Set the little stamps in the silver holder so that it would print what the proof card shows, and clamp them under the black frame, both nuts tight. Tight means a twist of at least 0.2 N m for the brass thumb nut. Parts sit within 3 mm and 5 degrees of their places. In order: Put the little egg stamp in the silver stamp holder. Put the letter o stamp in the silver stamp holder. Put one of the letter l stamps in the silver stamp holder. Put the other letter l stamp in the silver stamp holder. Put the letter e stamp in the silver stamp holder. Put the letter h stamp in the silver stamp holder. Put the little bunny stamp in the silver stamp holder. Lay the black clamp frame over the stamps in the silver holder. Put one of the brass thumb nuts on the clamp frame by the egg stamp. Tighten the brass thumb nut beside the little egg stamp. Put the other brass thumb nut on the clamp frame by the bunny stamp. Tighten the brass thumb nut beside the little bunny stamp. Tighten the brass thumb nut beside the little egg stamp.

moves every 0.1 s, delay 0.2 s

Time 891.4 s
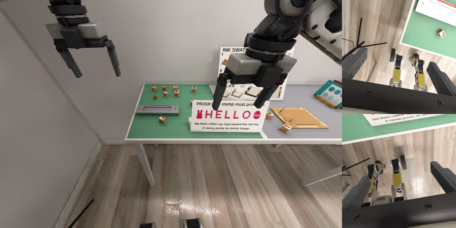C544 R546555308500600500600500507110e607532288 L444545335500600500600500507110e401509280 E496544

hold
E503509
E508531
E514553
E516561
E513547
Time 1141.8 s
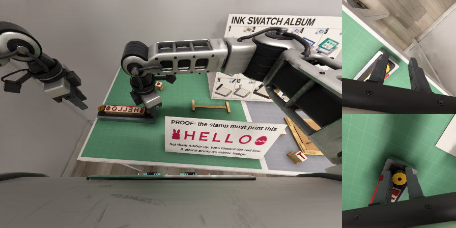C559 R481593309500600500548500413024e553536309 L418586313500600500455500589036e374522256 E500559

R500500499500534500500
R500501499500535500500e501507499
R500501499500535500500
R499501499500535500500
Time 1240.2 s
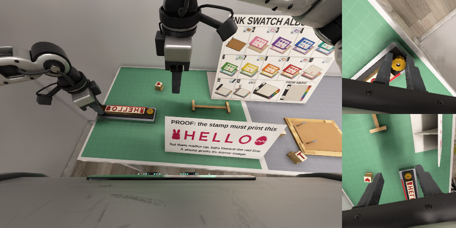C559 R504557311500600500495500400059e575515307 L430595311500600500450500587024e377523264 E500559

L500500500500495500500
hold
hold
L500500500500500500500
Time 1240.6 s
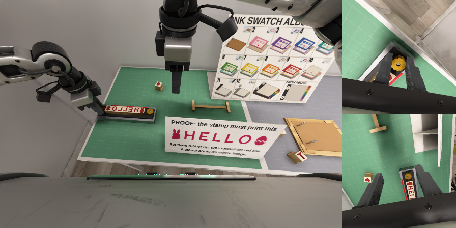C559 R504557311500600500495500400059e575515307 L430595311500600500452500588024e377524264 E500559

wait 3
L500500500500501500500
hold
L500500500500502500500
hold
L499500500500502500500
hold
hold
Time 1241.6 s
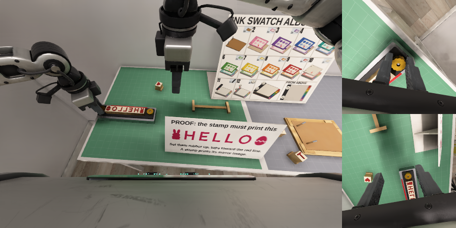C559 R504557311500600500495500400059e575515307 L430595311500600500453500588024e377524264 E500559

hold
L500500500500502500514
L500500500500501500512
hold
hold
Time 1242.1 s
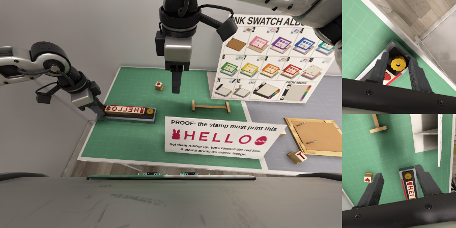C559 R504557311500600500495500400059e575515307 L430595311501600500454500589036e377524264 E500559

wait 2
L500498500
L500497500
L500494500
L500491500500500500503
L500489500
